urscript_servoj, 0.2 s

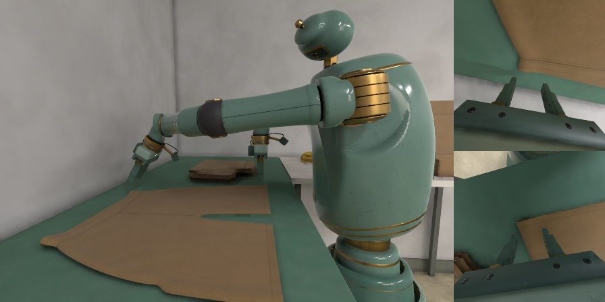R joints 103 33 -99 138 -130 102 -111, 340 -101 49, 0 0 -100, -9 100 0, 50. L joints 97 4 -87 49 79 -79 79, 755 58 66, 53 4 -85, -9 100 0, 50. Torso joints 205. Base. Camera 275 822 259, 20 -97 -12, -98 -20 -1
servoj([1.7965, 0.5679, -1.7257, 2.4024, -2.2644, 1.7730, -1.9340]) # right
rq_move(139) # right
servoj([1.6924, 0.0626, -1.5176, 0.8498, 1.3789, -1.3854, 1.3763]) # left
rq_move(139) # left
set_torso([0.205])
set_base([0.000, 0.000, 0.0000])

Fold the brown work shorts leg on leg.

servoj([1.7959, 0.5689, -1.7255, 2.4027, -2.2643, 1.7721, -1.9344]) # right
servoj([1.6620, 0.0144, -1.5202, 0.7522, 1.3397, -1.3146, 1.3225]) # left
